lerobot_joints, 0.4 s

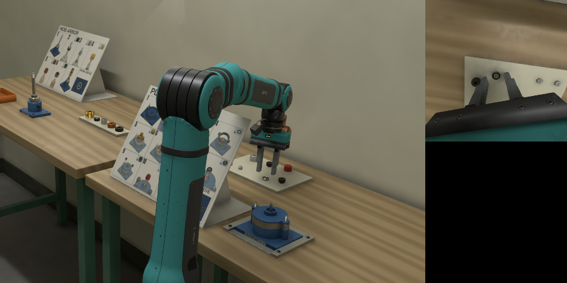R joints 38 2 105 0 79 0, 522 -356 45, -8 6 -99, 61 79 0, 36. Base. Camera -1027 165 696, 92 -21 -33, -20 -98 5
{"j1.pos": 37.7, "j2.pos": 1.9, "j3.pos": 104.7, "j4.pos": 0.0, "j5.pos": 79.2, "j6.pos": 0.0, "grip.pos": 32, "forward.pos": 0.0, "left.pos": 0.0, "turn_left.pos": 0.0}

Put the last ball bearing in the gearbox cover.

{"j1.pos": 37.7, "j2.pos": 2.2, "j3.pos": 106.3, "j4.pos": 0.0, "j5.pos": 77.3, "j6.pos": 0.0, "grip.pos": 32, "forward.pos": 0.0, "left.pos": -0.2, "turn_left.pos": 0.0}
